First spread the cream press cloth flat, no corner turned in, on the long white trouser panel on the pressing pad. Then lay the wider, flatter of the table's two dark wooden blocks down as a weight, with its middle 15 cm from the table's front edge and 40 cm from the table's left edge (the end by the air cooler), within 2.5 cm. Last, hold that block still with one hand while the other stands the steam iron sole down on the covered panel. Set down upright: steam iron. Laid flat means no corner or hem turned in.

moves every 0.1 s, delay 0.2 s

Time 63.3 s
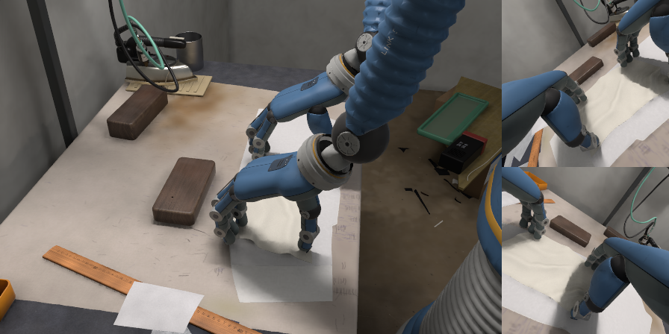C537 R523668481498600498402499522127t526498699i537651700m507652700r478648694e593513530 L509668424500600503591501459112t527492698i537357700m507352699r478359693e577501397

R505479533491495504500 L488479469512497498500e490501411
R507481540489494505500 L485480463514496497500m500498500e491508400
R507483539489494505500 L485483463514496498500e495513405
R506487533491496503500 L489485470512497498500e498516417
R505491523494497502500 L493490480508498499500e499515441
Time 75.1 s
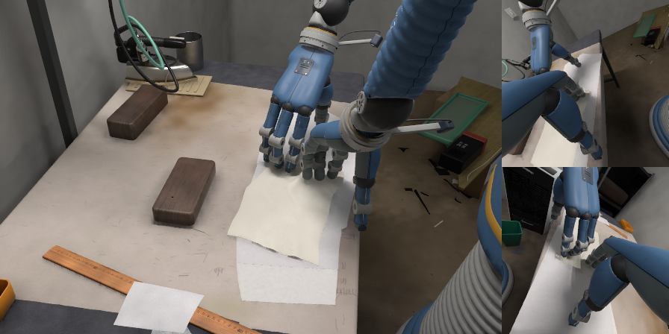C537 R531668500502600505446505416150t527487697i537663700m507663700r478664693e601512556 L547668452498600494524495403150t526513698i537338700m507337700r478337694e577500387

hold
R501498498 L502500498
hold
hold
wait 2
R502499499501500502500 L501500500
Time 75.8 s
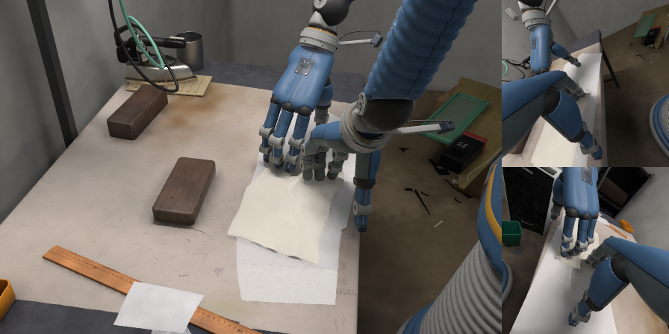C537 R531668499502600505446505416150t527487697i537663700m507663700r478664693e601512556 L548668452498600494524495403150t526513698i537338700m507337700r478337694e577500387

R502499499502500503500 L501501500
R501499499503500505500
R499499499503500505500
R495499500
R492499501
R489499502
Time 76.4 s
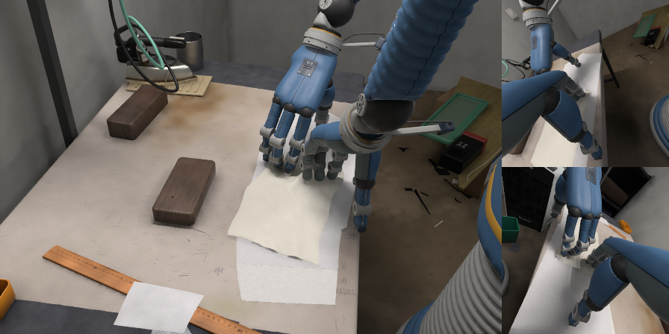C537 R531668499497600508445505416150t527487697i537663700m507663700r478664693e602512558 L547668452498600495524495403150t526513698i537338700m507337699r478337694e576500387

R488499502 Lm499500500
R487499502
R488499502
R489499502501500501500
R492499501
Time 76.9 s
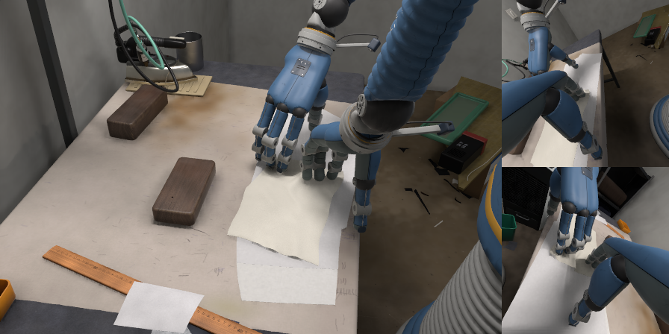C537 R526668500496600508446505416150t527487697i537663700m507663700r478664693e601513556 L547668452498600495524496403150t526513698i537338700m507337699r478337694e576500387

R495498501
hold
hold
hold
hold
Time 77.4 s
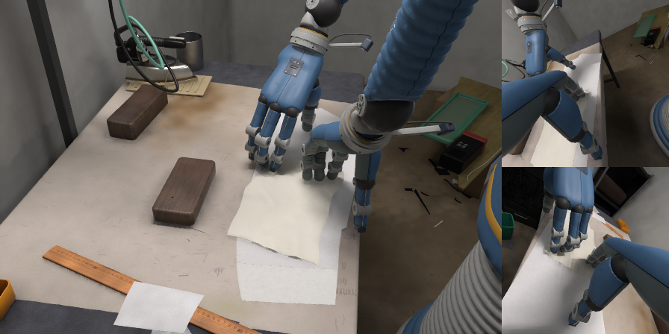C537 R522668501496599509446505416150t527487697i537663700m507663700r478664693e599514553 L547668452498600495524496403150t526513698i537338700m507337699r478337694e576500387

R501499499 L502501499
R501500499 Lm500500501
R498500500 L499501500
R494500501 L496501501
R491500502 L492501501
R489500502 L490501501m499499500
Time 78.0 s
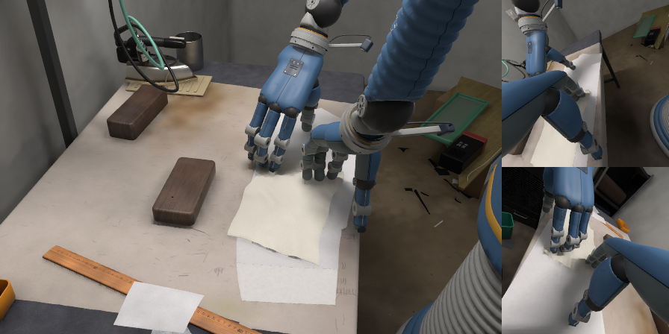C537 R522668501495599509446505416150t527487697i537663700m507663700r478664693e599514554 L547668452498600495524496403150t526513698i537338700m507338700r478337694e576501387

R489499502 L489501501
R490499502e492507492 L489501501m499498500
R493497501i499500500 L493499501e490510487
R497494501 L497496500m498498500e493507488
R500487500i499499500 L500489500e495504479
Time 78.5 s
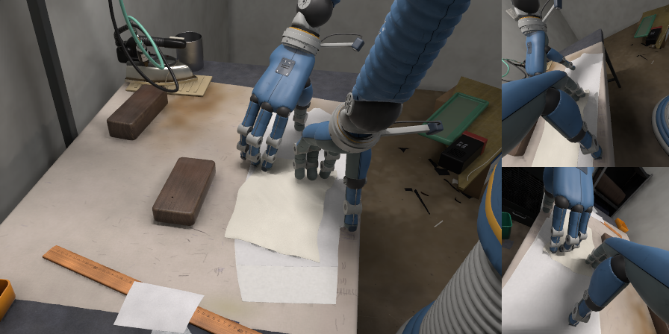C537 R517668502495600509446505416150t527487697i537663700m507663700r478664693e597515551 L543668453498600495524496403150t526513698i537338700m508337700r478337694e573503381

R501479500 L502480500
R502470499 L503471500m501501500
R502466499i501501500 L502466500
R501474499 L502474500
R500485499
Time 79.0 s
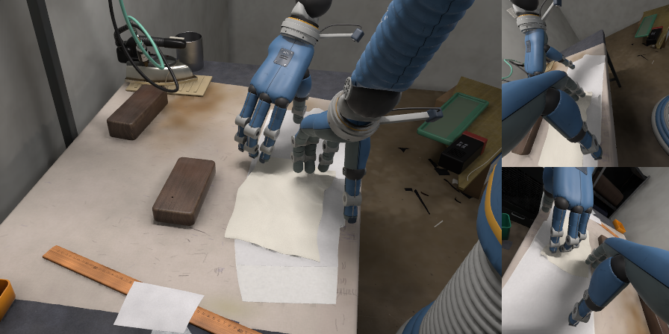C537 R517660502495599509445505416150t526487697i537663700m507663700r478664693e601509548 L542660453498600494524494403150t526513698i537338700m507337700r478337694e574503367

L502496500
hold
R501499501
hold
hold
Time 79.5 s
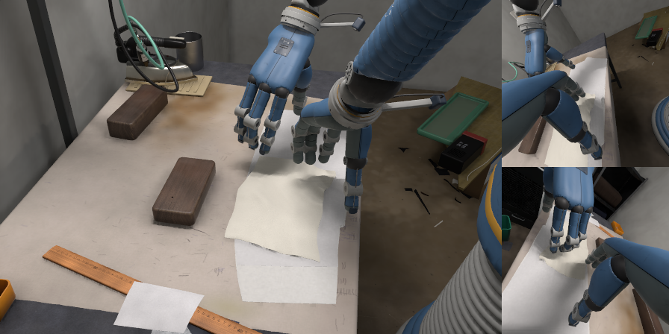C537 R516657502495599509446505416150t526487697i537663700m507663700r478664693e602506545 L542657452498600494524495403150t526513698i537337700m507337700r478337694e573505358

hold
R502498501 L503500501
hold
hold
L503499501
